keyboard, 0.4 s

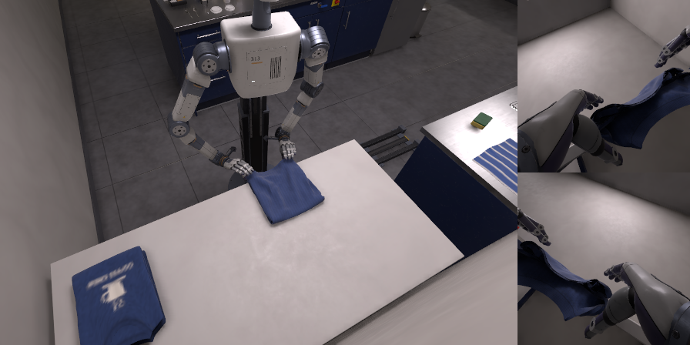R -56 1174 837, 70 38 -60, 29 -93 -24, 96, tips 15 -12 123, 21 106 124, 4 106 126, -13 107 122, -28 104 102. L 143 1182 934, 9 37 -92, -3 93 37, 96, tips 15 12 123, 21 -106 124, 4 -106 125, -13 -107 122, -28 -104 102. Base. Camera 1183, 0 81 59, 100 0 0

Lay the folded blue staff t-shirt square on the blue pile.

R> d12 f1 s14 L> d4 s17
